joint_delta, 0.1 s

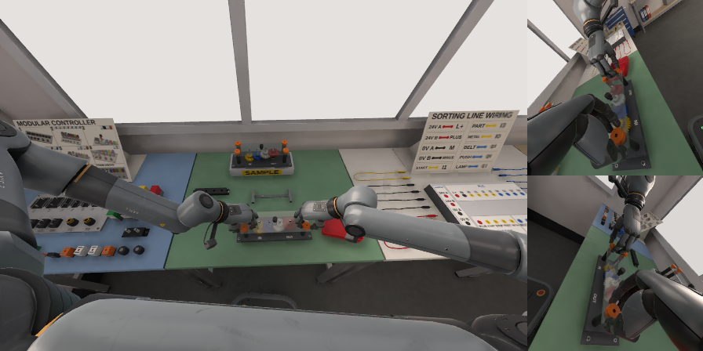R joints 30 77 -67 132 64 -34 -12, 388 -136 901, -1 -1 -100, 29 96 -1, 20, tips 17 28 123, 25 66 125, 6 64 124, -13 42 56. L joints 83 68 -133 126 -19 -16 92, 368 89 901, 1 1 -100, -45 89 0, 32, tips 17 -23 124, 26 -71 125, 6 -71 124, -13 -40 67. Torso joints 756. Base. Camera 125 5 1505, 62 4 -78, 6 -100 0

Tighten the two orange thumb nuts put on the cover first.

R350467577524187462842485t501509498i500495499m500497499r500500500 L445494527560555289580490t500494500i499506500m500504500r500500500 B500500500
